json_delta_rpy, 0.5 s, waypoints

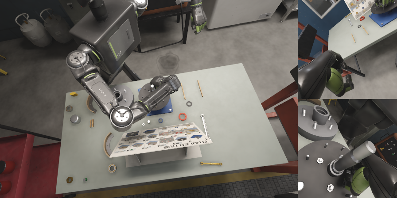R 308 -35 921, 0 -1 -100, -98 22 0, 4, tips 14 33 106, 18 60 106, 7 43 69, -9 40 61, -21 40 55. L 318 402 1015, 1 1 -100, -76 65 0, 8, tips 18 -30 106, 18 -63 108, 7 -43 74, -10 -40 66, -22 -39 60. Base. Camera 580 -361 1761, -31 27 -91, 83 55 -11

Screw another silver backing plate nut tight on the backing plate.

{"right": {"position": {"x": 0.1, "y": 0.9, "z": -0.9}, "rotation": {"roll": -0.4, "pitch": -0.7, "yaw": 53.4}, "grip": 0.08, "thumb": {"thumb_x": 0.9, "thumb_y": -1.6, "thumb_z": 0.3}, "index": {"index_x": -0.9, "index_y": 2.8, "index_z": 0.7}, "middle": {"middle_x": 0.0, "middle_y": 0.0, "middle_z": 4.0}, "ring": {"ring_x": -0.5, "ring_y": 0.0, "ring_z": 2.5}, "little": {"little_x": 0.6, "little_y": 0.0, "little_z": 1.7}}, "left": {"position": {"x": 0.1, "y": 0.9, "z": -0.5}, "thumb": {"thumb_x": 0.0, "thumb_y": -0.1, "thumb_z": 0.0}, "index": {"index_x": 0.4, "index_y": 0.8, "index_z": -0.5}, "middle": {"middle_x": 0.0, "middle_y": 0.0, "middle_z": 0.1}, "ring": {"ring_x": -0.2, "ring_y": -0.1, "ring_z": -0.3}, "little": {"little_x": 0.6, "little_y": 0.0, "little_z": -0.7}}, "base": {"forward": 0.0, "left": 0.1, "turn_left": 0.0}}
